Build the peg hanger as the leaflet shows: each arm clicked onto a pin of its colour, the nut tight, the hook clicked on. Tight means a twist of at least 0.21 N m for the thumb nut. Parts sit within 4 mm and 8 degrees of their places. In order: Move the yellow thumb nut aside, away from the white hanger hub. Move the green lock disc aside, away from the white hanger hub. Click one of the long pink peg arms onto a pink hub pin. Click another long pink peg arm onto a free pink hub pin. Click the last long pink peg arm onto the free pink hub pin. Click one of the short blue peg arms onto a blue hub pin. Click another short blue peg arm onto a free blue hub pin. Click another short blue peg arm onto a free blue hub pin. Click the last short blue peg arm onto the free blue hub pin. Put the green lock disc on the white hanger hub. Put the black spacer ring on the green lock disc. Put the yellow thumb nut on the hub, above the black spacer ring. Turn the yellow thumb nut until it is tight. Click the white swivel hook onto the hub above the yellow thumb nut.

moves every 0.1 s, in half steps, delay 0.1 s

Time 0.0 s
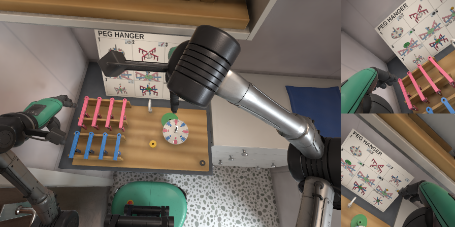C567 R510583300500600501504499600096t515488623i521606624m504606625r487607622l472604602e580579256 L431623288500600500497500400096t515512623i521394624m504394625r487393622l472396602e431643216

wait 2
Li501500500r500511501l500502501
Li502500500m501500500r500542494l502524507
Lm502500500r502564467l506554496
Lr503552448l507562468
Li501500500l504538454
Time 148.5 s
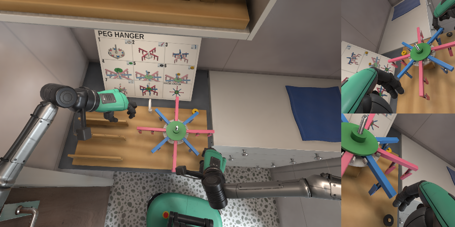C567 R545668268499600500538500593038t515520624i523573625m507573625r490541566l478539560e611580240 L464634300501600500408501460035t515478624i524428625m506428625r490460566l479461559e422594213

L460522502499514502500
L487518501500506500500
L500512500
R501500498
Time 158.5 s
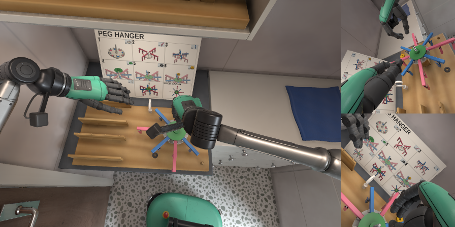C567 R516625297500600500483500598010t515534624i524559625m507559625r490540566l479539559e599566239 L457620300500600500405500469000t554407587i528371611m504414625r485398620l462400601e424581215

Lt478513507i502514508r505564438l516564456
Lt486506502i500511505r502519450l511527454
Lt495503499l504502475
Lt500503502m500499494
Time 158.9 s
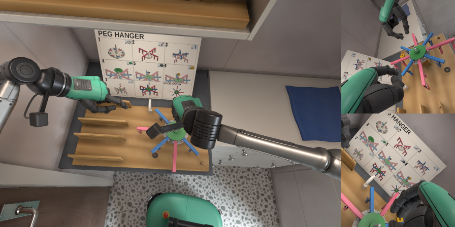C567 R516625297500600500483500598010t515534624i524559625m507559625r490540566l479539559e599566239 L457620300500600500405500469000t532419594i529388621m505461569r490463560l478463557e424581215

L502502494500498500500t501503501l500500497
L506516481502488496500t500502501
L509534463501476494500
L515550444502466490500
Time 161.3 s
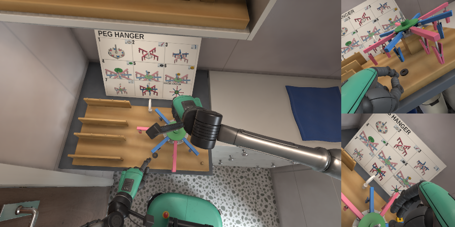C567 R516625297500600500483500598010t515534624i524559625m507559625r490540566l479539559e599566239 L486678256523595521492524403000t533422595i529390621m505460564r490463559l478463554e419578199

hold
L508500508
L516502518
L523506523
L524508519
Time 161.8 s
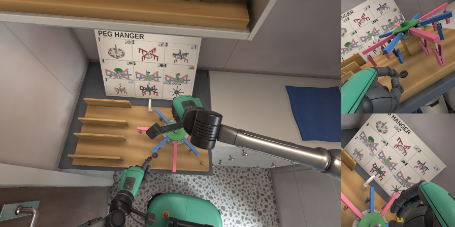C567 R516625296500600500483500598010t515534624i524559625m507559625r490540566l479539559e599566239 L489679258523595521491524403000t533422595i529390621m505460564r490463559l478463554e419581201

L517508512
L507508505
L500510500
L499510497
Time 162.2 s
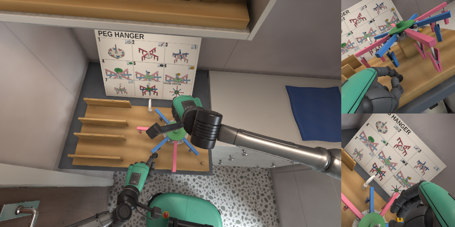C567 R516625297500600500483500598010t515534624i524559625m507559625r490540566l479539559e599566239 L491681261523595521491524403000t533422595i529390621m505460564r490463559l478463554e420585202

L496506498
L494502499
L485500500
L478500499
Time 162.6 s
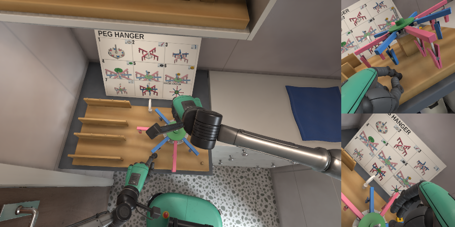C567 R516625297500600500483500598010t515534624i524559625m507559625r490540566l479539559e599566239 L490682261523595521491524403000t533422595i529389621m505460564r490463559l478463554e420584202

L475500498
L472500499i500501501
L472500499
L472500499
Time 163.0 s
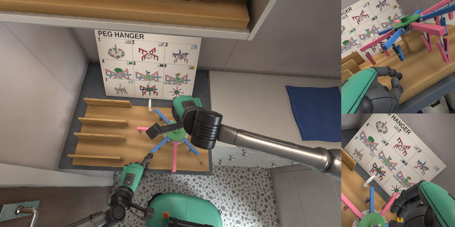C567 R516625296500600500483500598010t515534624i524559625m507559625r490540566l479539559e599566239 L485682260523595522492524403000t533422595i529389621m505460564r490463559l478463554e419580200

L472500499i499501500
L470500500i499500500
L472500499498500499500i499500500
L474500500i499502500
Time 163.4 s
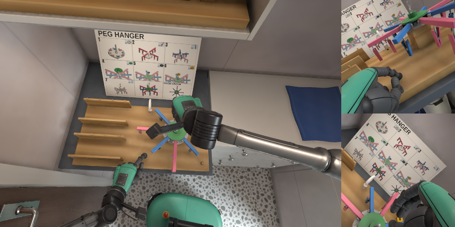C567 R516625297500600500483500598010t515534624i524559625m507559625r490540566l479539559e599566239 L479682260523595521492524403000t533422595i529389621m505460564r490463559l478463554e419577199

L485500500i500502500
hold
Li500502501
hold
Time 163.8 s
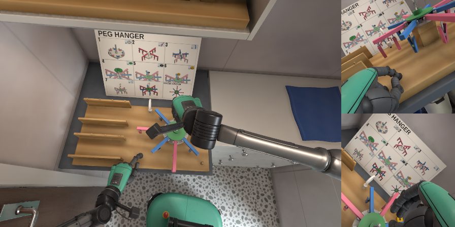C567 R516625297500600500483500598010t515534624i524559625m507559625r490540566l479539559e599566239 L476682260524595521492524403000t533422595i529390621m505460564r490463559l478463554e419576199

Li499502501
L505490498
L509476495
L514462493
L517452492i501499500
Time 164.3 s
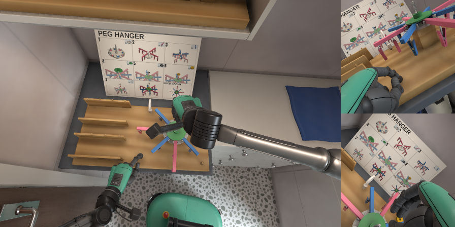C567 R516625297500600500483500598010t515534624i524559625m507559625r490540566l479539559e599566239 L478677259523595521491523403000t533422595i528391622m505460564r490463559l478463554e418572197

L514444504498504504500
L509442519497510507500
L504444536493514510500
L500450546493516512500
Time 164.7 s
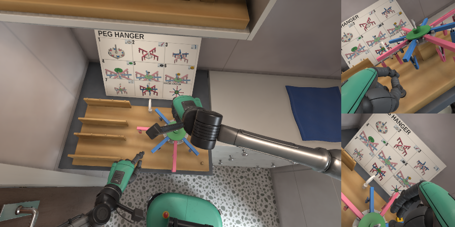C567 R516625296500600500483500598010t515534624i524559625m507559625r490540566l479539559e599566239 L480665262520597517484520403000t533422595i529390622m505460564r490463559l478463554e419563195

L500468537493516512500e513454530
L500486526493514510500e523452553
L503498519493514510500e527458559
L505498519494514508500e527462553
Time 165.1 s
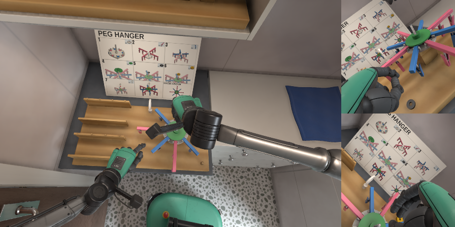C567 R516625297500600500483500598010t515534624i524559625m507559625r490540566l479539559e599566239 L479661268513599510472513405000t533422595i529390622m505460564r490463559l478463554e423554204

L503502523493518512500e536462563
L501510529490524518500e549460578
L504514526490524518500e551468574
L507514520493520512500e545480558
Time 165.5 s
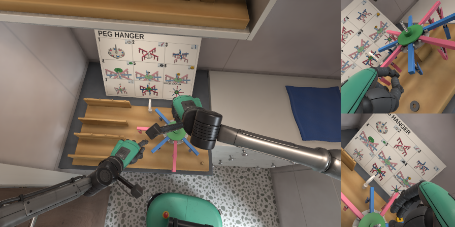C567 R516625296500600500483500598010t515534624i524559625m507559625r490540566l479539559e599566239 L480664273503600502456503410000t533422595i529390622m505460564r490463559l478463554e433546219

L503508512495512507500e527490533
hold
hold
hold
